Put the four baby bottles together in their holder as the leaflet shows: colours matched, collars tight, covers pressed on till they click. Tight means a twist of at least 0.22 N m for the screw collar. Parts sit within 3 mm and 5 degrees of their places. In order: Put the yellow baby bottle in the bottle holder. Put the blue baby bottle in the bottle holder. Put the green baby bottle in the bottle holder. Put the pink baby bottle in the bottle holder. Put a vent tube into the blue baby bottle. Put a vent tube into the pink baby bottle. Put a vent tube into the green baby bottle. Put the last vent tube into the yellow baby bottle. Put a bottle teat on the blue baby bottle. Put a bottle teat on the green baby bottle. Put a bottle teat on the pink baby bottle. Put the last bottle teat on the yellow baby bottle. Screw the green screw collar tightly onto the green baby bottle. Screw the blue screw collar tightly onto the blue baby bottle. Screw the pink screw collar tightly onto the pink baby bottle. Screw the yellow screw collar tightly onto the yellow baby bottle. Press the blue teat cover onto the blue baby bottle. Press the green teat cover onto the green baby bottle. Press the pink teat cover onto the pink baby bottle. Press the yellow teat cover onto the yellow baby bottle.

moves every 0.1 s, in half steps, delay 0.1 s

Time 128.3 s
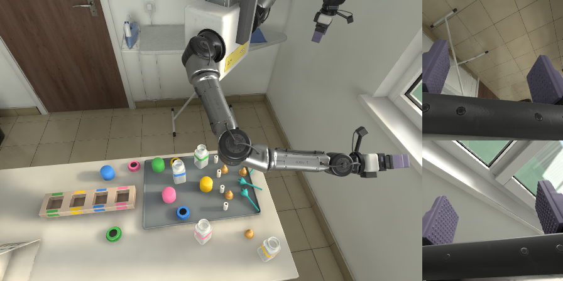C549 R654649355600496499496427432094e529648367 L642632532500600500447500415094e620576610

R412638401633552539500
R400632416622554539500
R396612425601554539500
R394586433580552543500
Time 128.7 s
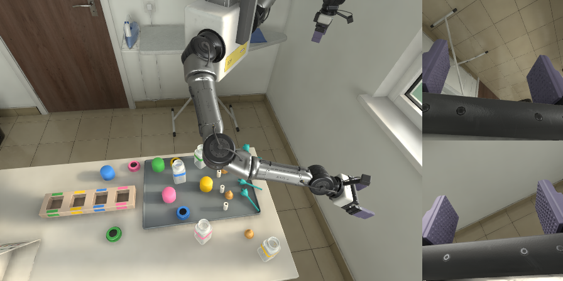C549 R636676334590537476473504404094e516650365 L642632532500600500447500415094e620576610

R394570445568550543500
R393556457562546540500
R391548470557544540500e468476489
R392538484553542538500e468474489
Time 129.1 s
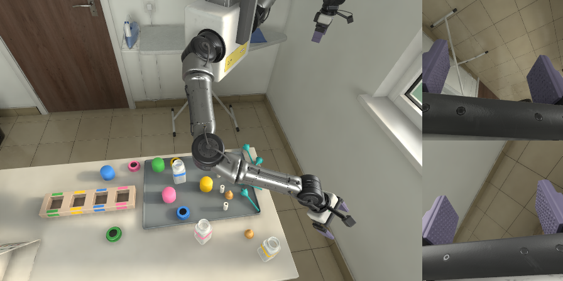C549 R614690324564573476437533430094e508648363 L642632532500600500447500415094e620576610

R398528494549540536500e469476491
R402520501544534534500
R408508502537526534500
R414498501525514534500
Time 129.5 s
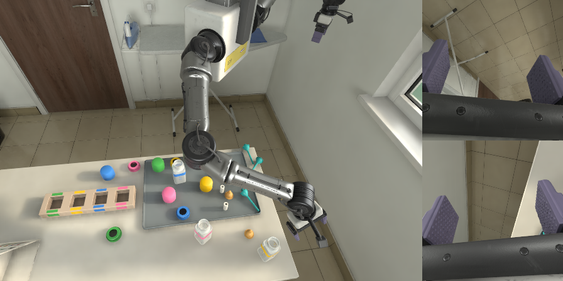C549 R592696322538592491413533462094e501644361 L642632532500600500447500415094e620576610

R421488496512502532500
R426484493504490530500
R434480491500486528500
R443480490500484523500
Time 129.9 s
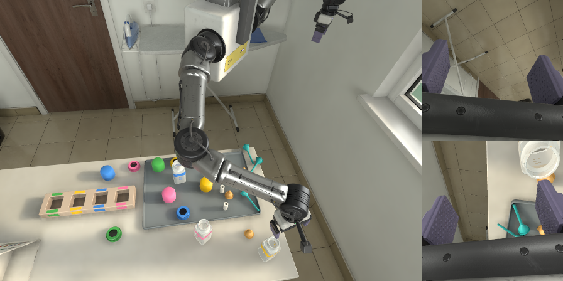C549 R576694322517599499408516465094e496639359 L642632532500600500447500415094e620575610

R451482492501486521500
R458484493500488516500
R466488495499492514500
R476492498499494510500
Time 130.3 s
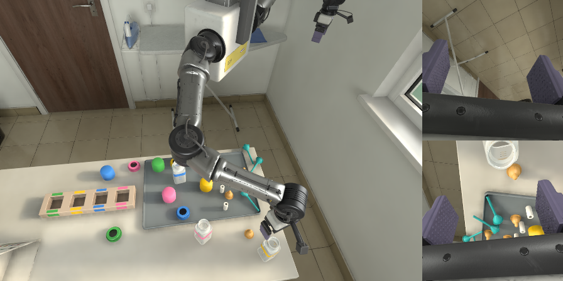C549 R566690320504600500410504457094e493636359 L642632532500600500447500415094e620575610

R486494499501496506500
hold
hold
hold
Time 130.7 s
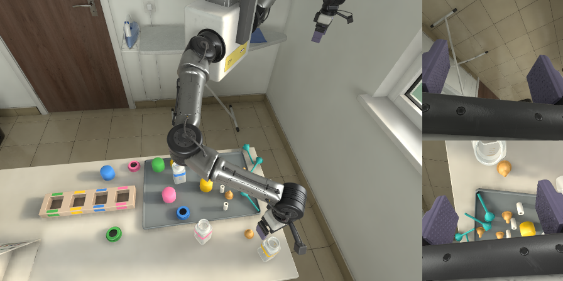C549 R563689320500600501411500455094e491635359 L642632532500600500447500415094e620575610

hold
R500518500500500500478
R499538498
R500556500
R500560500
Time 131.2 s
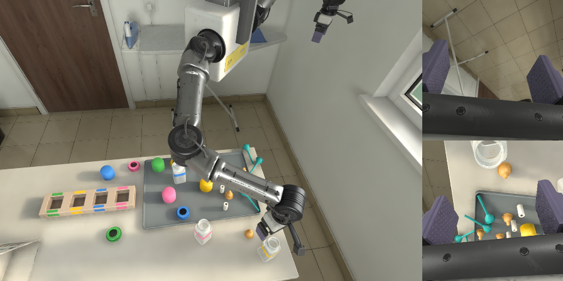C549 R563693320500600501411500455094e492637359 L642632532500600500447500415094e620575610

R502548499
R500530500
R499512498
hold
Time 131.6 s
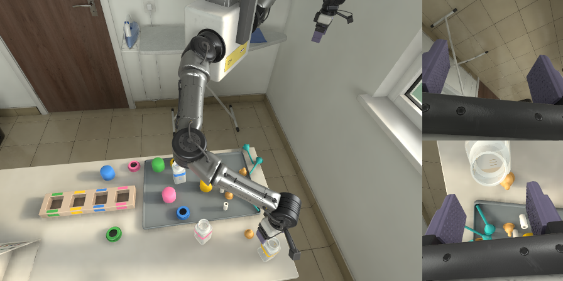C549 R564702320500600501411500455072e494640360 L642632532500600500447500415094e620575610

R500500500
hold
R502502499
R505512490
R510524482500502500500
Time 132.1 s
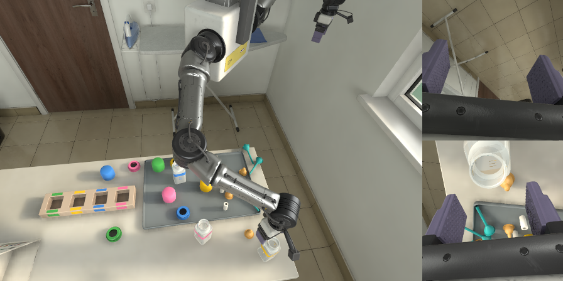C549 R563703320500600501411500455072e494641360 L642632532500600500447500415094e620575610

R515540475
R514550473498502501500
R511554479
R507550489499500498472
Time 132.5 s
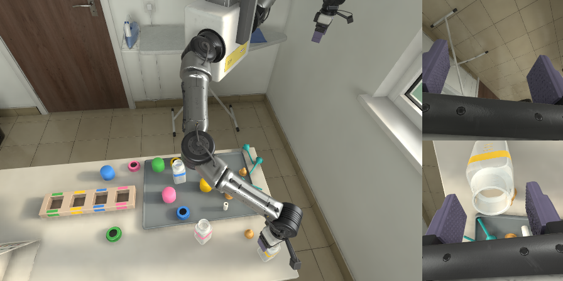C549 R566710315499600501410500456072e501645361 L642632532500600500447500415094e620575610

R501538495
R499524498
R499510498498500501500
hold
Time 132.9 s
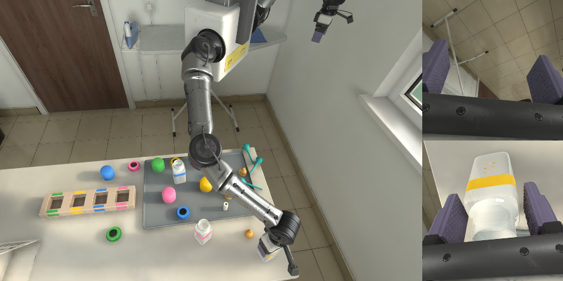C549 R567718313500600501410500456063e505649363 L642632532500600500447500415094e620575610

hold
hold
R500480500
R500460500
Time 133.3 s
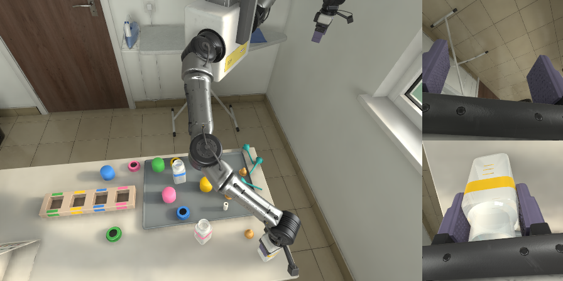C549 R567719313500600500410500456051e506649363 L642632532500600500447500415094e620575610

R499440498500500500490
R500434500
R500446500
R501466502
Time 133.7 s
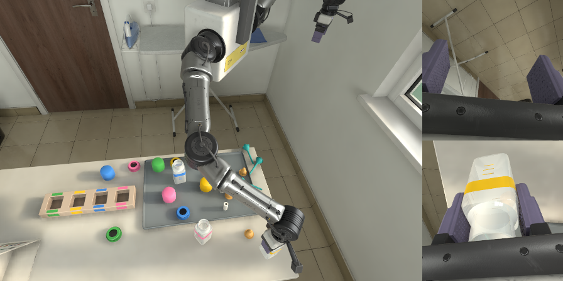C549 R567708313500600500410500456051e502644361 L642632532500600500447500415094e620575610

R500486500
hold
hold
hold
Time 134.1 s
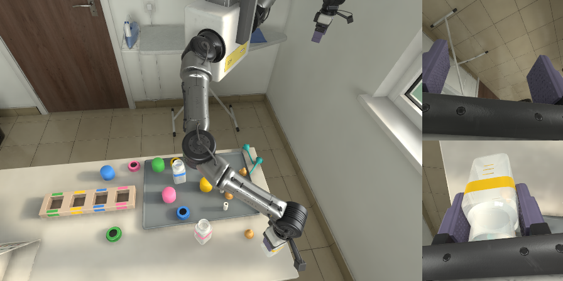C549 R567704313500600500410500456051e501643360 L642632532500600500447500415094e620575610

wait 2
R500482500
R500462500
R500448500
R500452500
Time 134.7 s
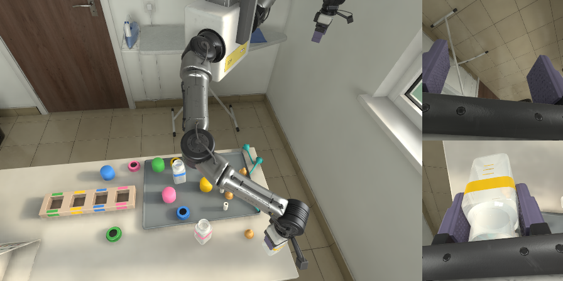C549 R567699313500600500410500456051e500641360 L642632532500600500447500415094e620575610

R500468500
hold
hold
hold
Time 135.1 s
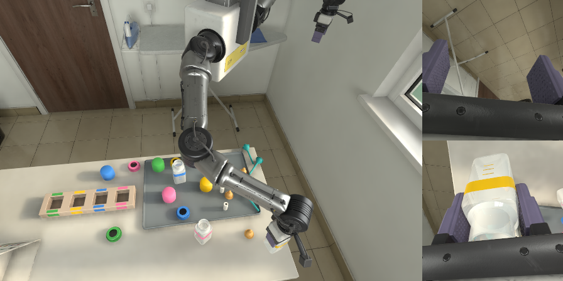C549 R567693313500600500410500456051e499639359 L642632532500600500447500415094e620575610

hold
B499500499
B499499493
B498498481
B497497467
B495496454
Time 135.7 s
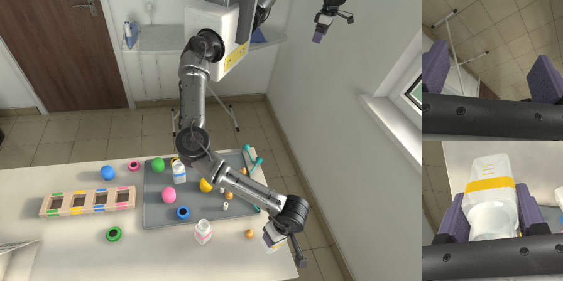C549 R562694312500600500409500458051e496639360 L642631529500600500445500416094e622575608

B494495443
B494494433
B494493426
B493492422
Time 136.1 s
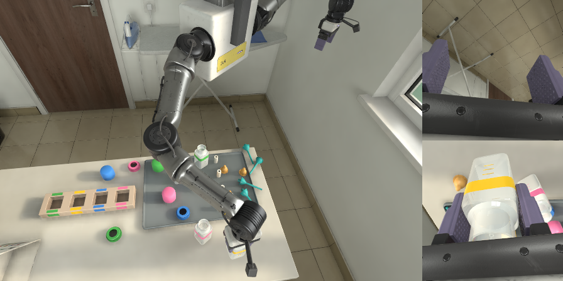C549 R528694308500600500404500473051e470639365 L641632510500600500433500426094e633575590

B493491422
B494490423
B495491427
B496492433
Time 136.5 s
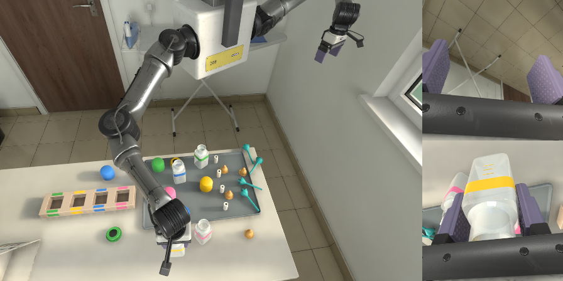C549 R480694310500600500400500495051e436639378 L634632481500600500418500443094e645575561

B497493442
B498494453
B498496466
B499498480
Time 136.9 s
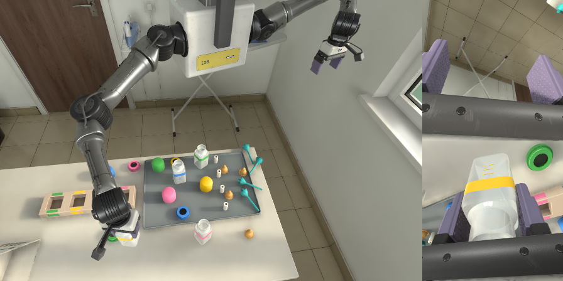C549 R443693317500600500401500512051e412639393 L625632460500600500409500458094e649575537

hold
hold
hold
hold
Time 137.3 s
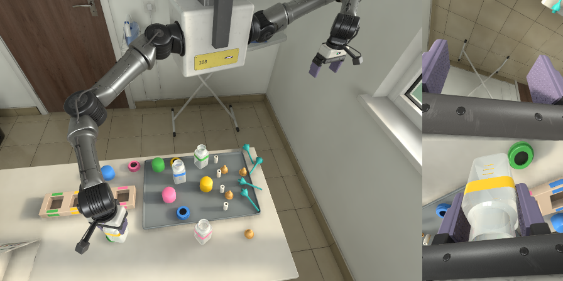C549 R436693320500600500401500516051e407639396 L623632456500600500408500461094e650575532

hold
hold
hold
hold
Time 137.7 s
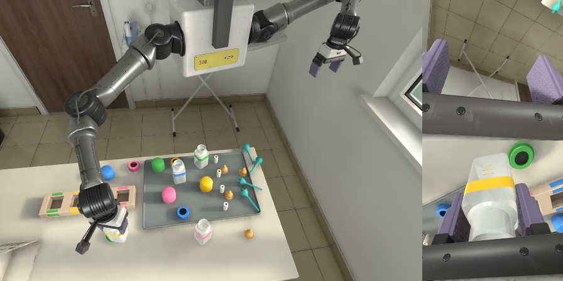C549 R436693320500600500401500516051e407639396 L623632456500600500408500461094e650575532

R485494514500496500500
R468492529500494500500
R438498549500490500500
R419506563500488500500
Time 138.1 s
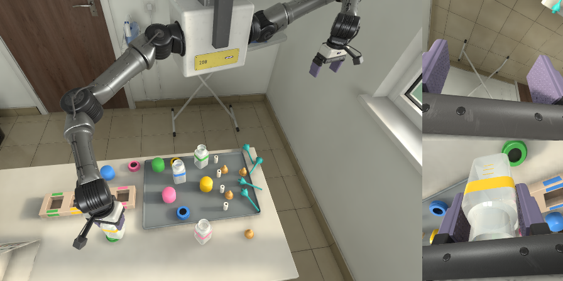C549 R432693324500600500401500513051e404638399 L623632456500600500408500461094e650575532

R403512575502486499500
R400516579502486499500
R399522577500486500500
R400524574500486500500
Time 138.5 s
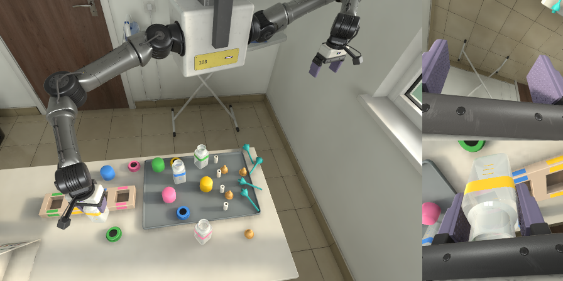C549 R412695339500600500400500503051e388632412 L623632456500600500408500461094e650576532

R398526575502486499500
R399526577500486500500
R408528572500486500500
R420528565500486500500
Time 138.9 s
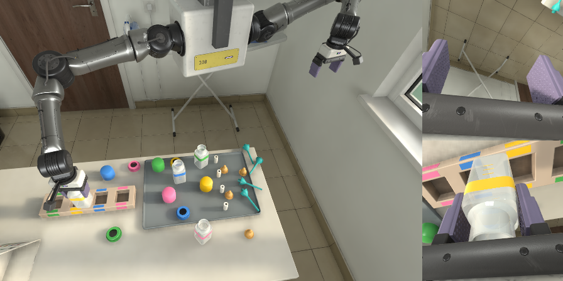C549 R392701354500600500400500493051e377622426 L623632456500600500408500461094e650576533

R443528544501490502500
R466524525501494502500
R486516511
hold
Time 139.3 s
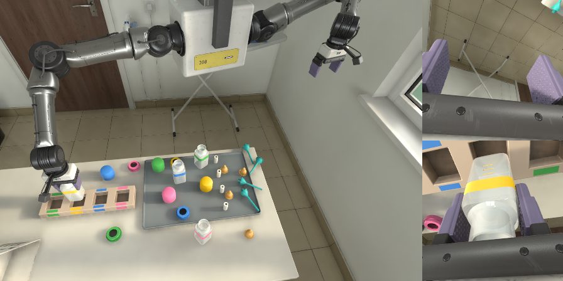C549 R381706362499600500401500486051e374616431 L623632456500600500408500461094e650576532

R498500501500500500500
hold
R501500497
R503500486
R506502475
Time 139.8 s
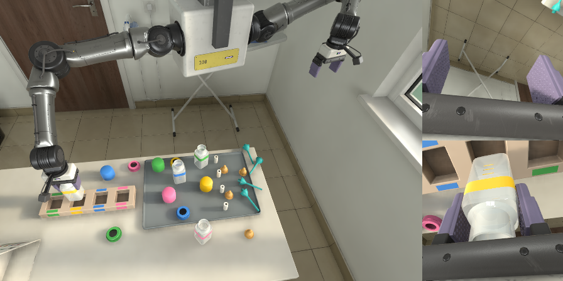C549 R381707363499600500401500486051e374616431 L623632456500600500408500461094e650575532

R507512477
R504522488
R501532497
R499538498
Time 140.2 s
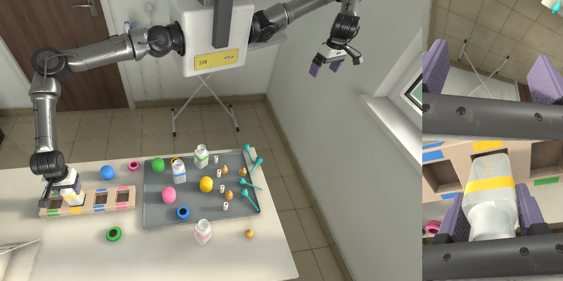C549 R382709359500600501401500486051e375621429 L623632456500600500408500461094e650575532

R501534497
R501528497
hold
hold
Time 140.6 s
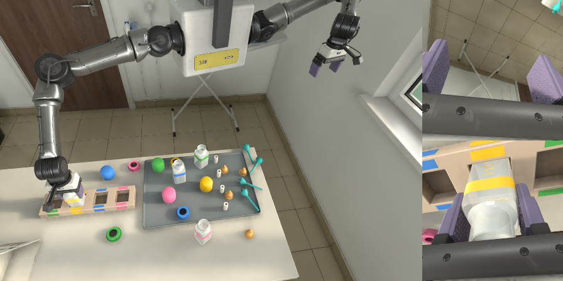C549 R382716359499600501401500486051e377625427 L623632456500600500408500461094e650575532

R501502497
hold
R502502499500500500515
hold
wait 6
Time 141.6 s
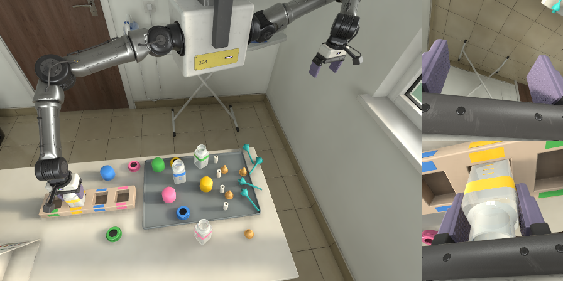C549 R382716358500600501401500486051e377625426 L623632456500600500408500461094e650575532

hold
hold
hold
hold
R500478500500500500506
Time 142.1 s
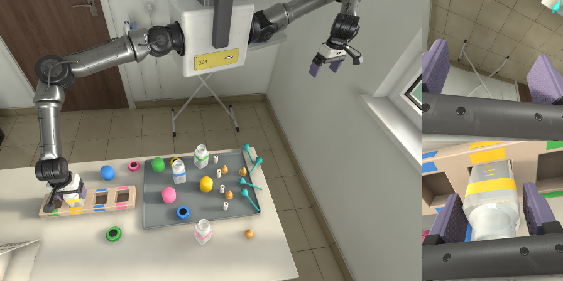C549 R382717358500600501401500486066e377625426 L623632456500600500408500461094e650575532

R500454500
R502424499
R511408503500498500500
R536402513500496500500
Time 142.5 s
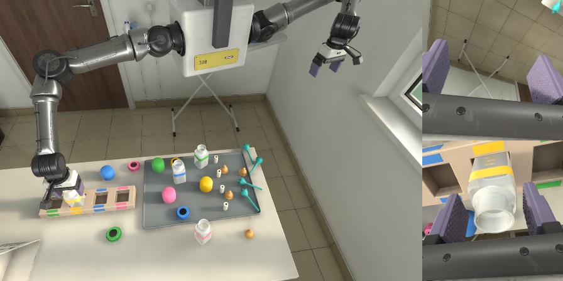C549 R382708358500600501401500486066e375621429 L623632456500600500408500461094e650575532

R564408525500494500500
R593434537500494500500e489468525
R611460545502494499500e493486519
R622484548501494497500
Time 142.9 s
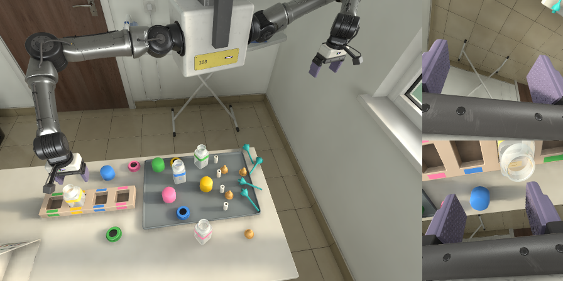C549 R394690363499600500402499483072e372611435 L623632456500600500408500461094e650575532

R626500546501494497500
R624512547502496499500
R623518549502496499500
R624518551500496500500
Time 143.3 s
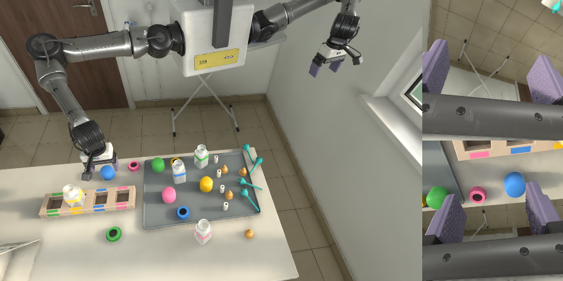C549 R419688373500600500402500479072e373612434 L623632456500600500408500461094e650575532

R624516551500494500500
R623514552
R622516555502496499500
R622518555502496499500
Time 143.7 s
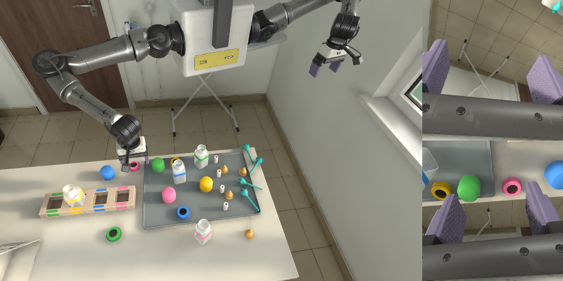C549 R444692384499600500403499476072e377623425 L623632456500600500408500461094e650575532

R621520553501494497500
R612526547499494498500e567580441
R595530538500496500500
R567530525
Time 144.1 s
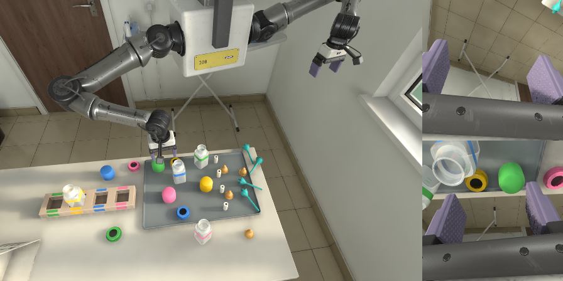C549 R469696395500600500404500473072e389640413 L623632456500600500408500461094e650575532

R539528514500498500500
R515518505
hold
hold
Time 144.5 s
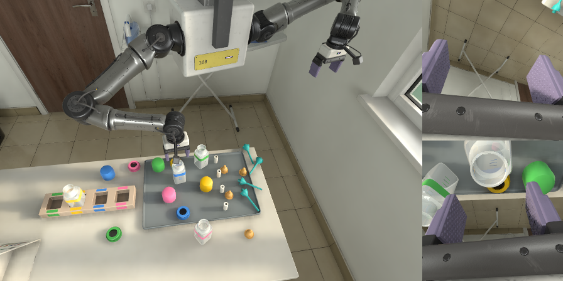C549 R479701399499600500404500471072e398648408 L623632456500600500408500461094e650575532

hold
R502512487
R503524475
R508540467502500499500
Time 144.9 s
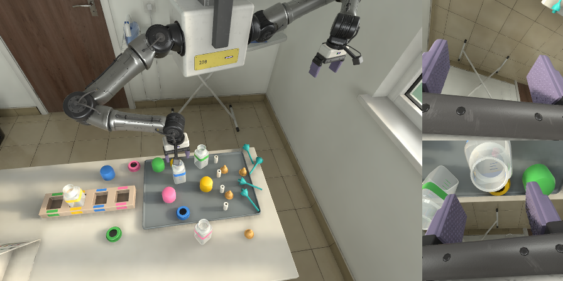C549 R479703397500600500404500471072e398649408 L623632456500600500408500461094e650575532

R510548466
R506552475
R502548485500500500472
R500536496
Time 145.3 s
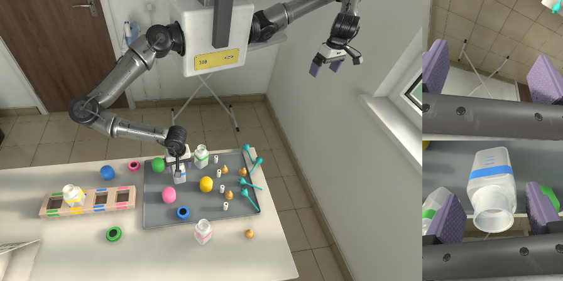C549 R480713391500600501404500471072e401653407 L623632456500600500408500461094e650575532

R500522500
R500510500
hold
hold
